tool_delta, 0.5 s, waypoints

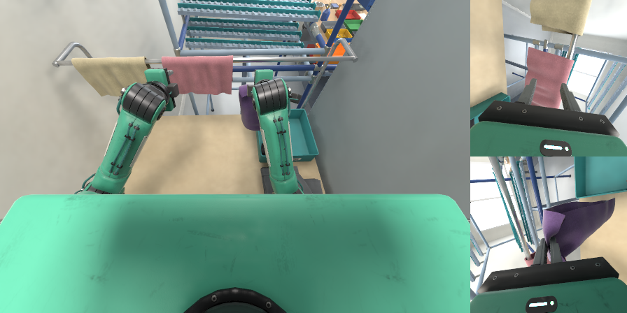R 81 379 482, -1 53 85, 1 85 -53, 8. L -217 356 474, -2 41 91, 0 -91 41, 50. Base. Head 0 62. Camera 830, 0 88 47, 100 0 0

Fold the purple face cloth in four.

R470555550489500500498 L501500500500500500500 B500500500 E500500
